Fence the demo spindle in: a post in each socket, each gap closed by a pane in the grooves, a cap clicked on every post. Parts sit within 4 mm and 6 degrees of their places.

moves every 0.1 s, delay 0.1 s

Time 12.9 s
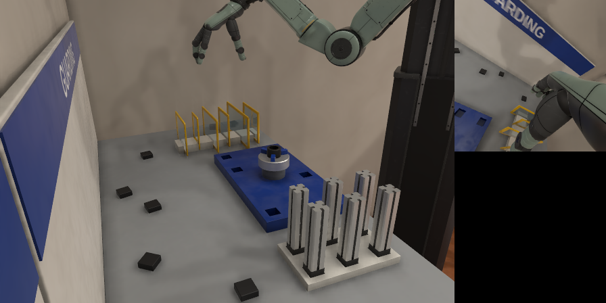C524 R492544538500600501402500480115t519487648i527625649m505626650r484626645e581535513

R494499479500497500500 B496500482
R494499477500496500500 B496500482
R493500476500496500500 B496500481
R493500475500496500500 B496500480
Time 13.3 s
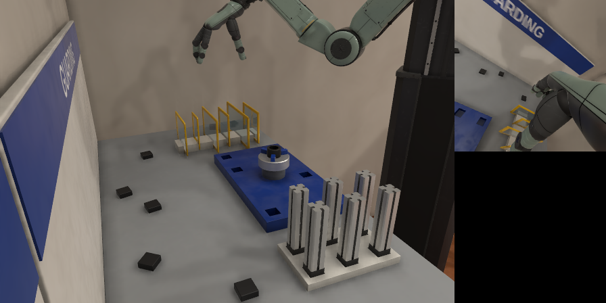C524 R492544538500600500402500480115t519487648i527625649m505626650r484626645e582536515

R493500476500496500500 B495500479
R493500475499496500500 B495500478
R493500474499496501500 B495500478
R492500473500496501500 B495500478
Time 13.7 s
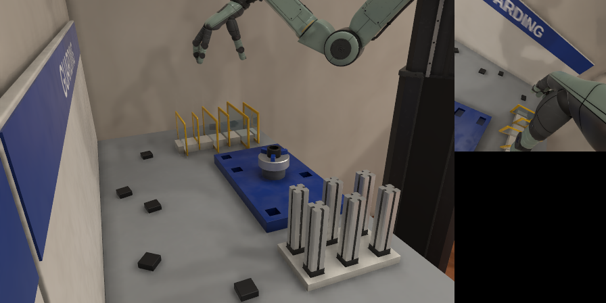C524 R492544539500600500402500480115t519487648i527625649m505626650r484626645e582536517

R492500471500496500500 B495500478
R492499471500496500500 B495500477
R491500472500495500500 B495500477
R491500472500495500500 B495500476
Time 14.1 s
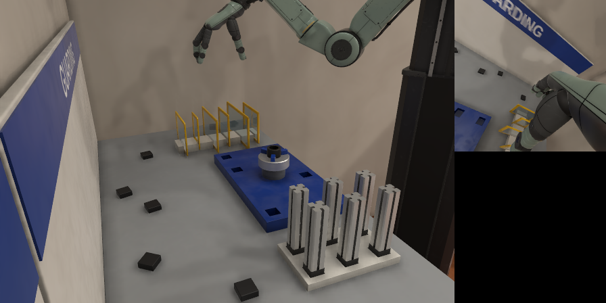C524 R492544539500600500402500481115t519487648i527625649m505626650r484626645e582537518

R491499471500495500500 B495500476
R492499470499495500500 B495500476
R492500469499495500500 B494500476
R491500468500495500500 B494500475
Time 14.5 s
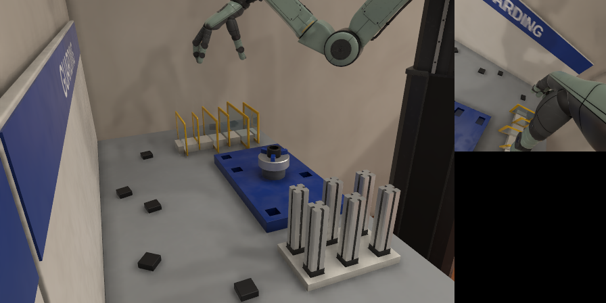C524 R492544540500600500402500480115t519487648i527625649m505626650r484626645e582537519

R491500469500496500500 B495500475
R491500469500496501500 B495500475
R491500468500495501500 B494500475
R491500468499494500500 B494500476
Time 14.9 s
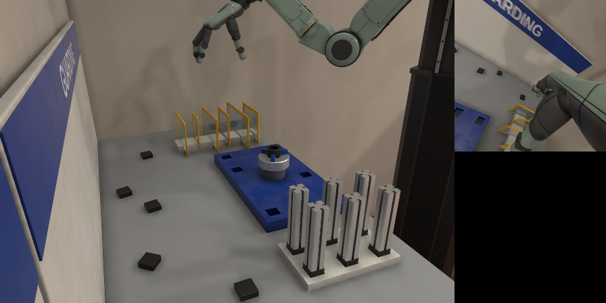C524 R492544540500600501402500481115t519487648i527625649m505626650r484626645e583537521

R491500469499495500500 B495500476
R491500469500495500500 B495500475
R491500469500495500500 B495500475
R491500469500495500500 B494500476
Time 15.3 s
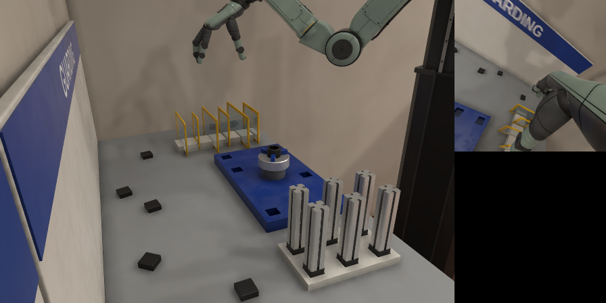C524 R492544540500600500402500481115t519487648i527625649m505626650r484626645e584537522

R491500469499495500500 B494500476
R492499469499495500500 B495500476
R492499470500495500500 B495500477
R491500469500495500500 B495500477
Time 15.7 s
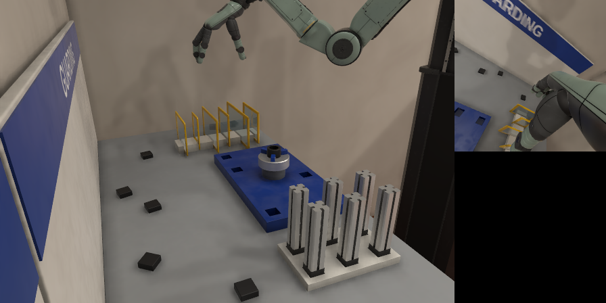C524 R492543540501600500402501480115t519487648i527625649m505626650r484626645e584537524

R491500469500495501500 B495500477
R492500471500496501500 B495500478
R492500472499496500500 B495500479
R492500472499496500500 B495500479
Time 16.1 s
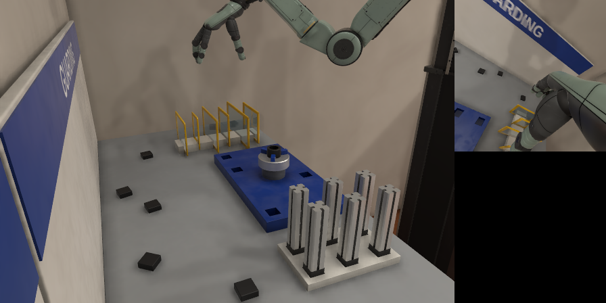C524 R492544539500600500402500480115t519487648i527625649m505626650r484626645e585537525

R492500472500495500500 B495500479
R493500473500495500500 B496500479
R493499474500496500500 B496500480
R493500474500496500500 B496500481
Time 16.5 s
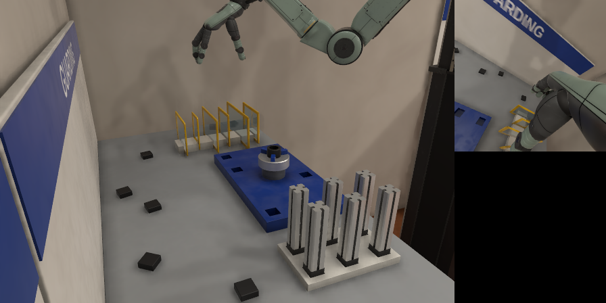C524 R491544539500600500402500480115t519487648i527625649m505626650r484626645e585537526

R493500475500496500500 B496500482
R493499476499496501500 B496500483
R493499476499496501500 B496500483
R494500478500497500500 B496500484
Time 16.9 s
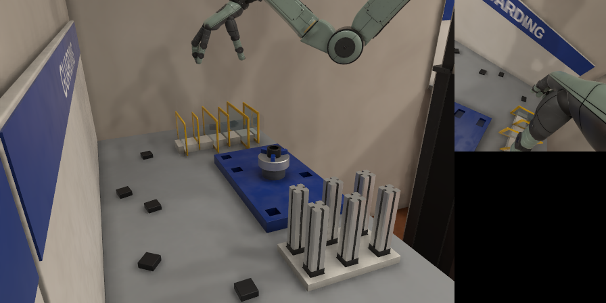C524 R491544538500600500402500479115t519487648i527625649m505626650r484626645e586536526

R495500479500497500500 B497500485
R495500479500497500500 B497500485
R495500480500497500500 B497500486
R495500481500497500500 B497500487
